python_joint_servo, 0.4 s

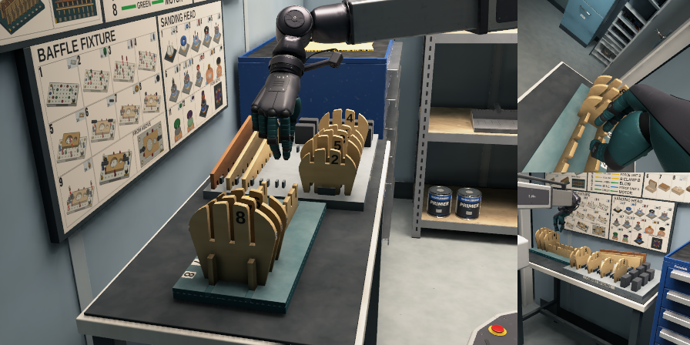R joints -12 85 214 35 -72 -73, 736 254 193, 0 -1 -100, 21 98 -1, 20, tips 15 30 122, 24 65 123, 6 65 123, -8 32 78, -18 32 70. Torso joints 687. Base. Camera 625 1204 518, 16 -92 -36, -99 -15 -4
arm.servo_j([-0.207, 1.489, 0.214, 0.610, -1.256, -1.278])
arm.gripper.move(0.020)
arm.move_thumb(0.015, 0.030, 0.122)
arm.move_index(0.024, 0.065, 0.123)
arm.move_middle(0.006, 0.065, 0.123)
arm.move_ring(-0.008, 0.032, 0.078)
arm.move_little(-0.018, 0.032, 0.070)
torso.move(0.687)
base.move(0.000, 0.000, 0.000)

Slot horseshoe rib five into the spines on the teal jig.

arm.servo_j([-0.092, 1.487, 0.167, 0.631, -1.346, -1.410])
arm.gripper.move(0.019)
arm.move_thumb(0.014, 0.030, 0.122)
arm.move_middle(0.006, 0.066, 0.123)
arm.move_ring(-0.008, 0.031, 0.077)
